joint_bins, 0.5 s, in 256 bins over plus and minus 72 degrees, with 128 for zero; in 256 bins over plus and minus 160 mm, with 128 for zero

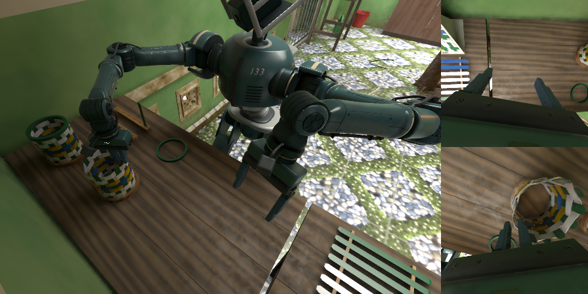R joints 98 35 -98 80 -83 88 11, 542 -195 169, 0 0 -100, 55 -83 0, 15. L joints 128 59 -106 106 -80 81 31, 487 268 322, 38 -10 -92, -25 -97 0, 90. Torso joints 353. Base. Camera 718 337 732, -56 -39 -74, -59 81 2

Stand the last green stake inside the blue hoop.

134 158 131 162 129 135 104 46 128 128 128 128 128 128 128 208 128 128 128 128
